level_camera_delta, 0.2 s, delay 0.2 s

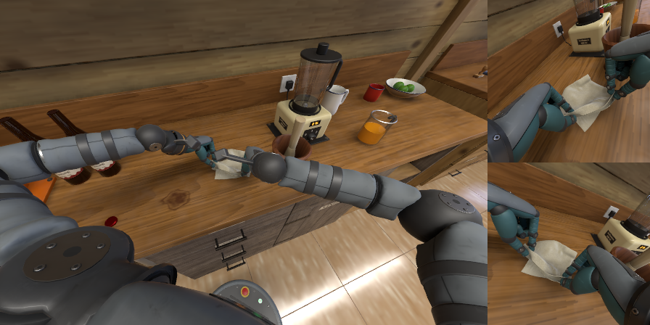R 2 428 333, -26 96 12, 13 -9 99, 0, tips 16 35 126, 18 49 125, 7 44 66, -10 41 59, -22 41 53. L -104 428 367, 30 95 -7, -38 5 -92, 0, tips 15 -37 125, 16 -53 126, 7 -44 66, -10 -41 59, -22 -41 54. Camera 489, 0 76 65, 100 0 0

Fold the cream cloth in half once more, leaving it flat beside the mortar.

R503454516504498500500t500511497i501493497m500501499r500500499l501500499 L502453514505498498501t500491498i501510497m500500500r500500500l500500500
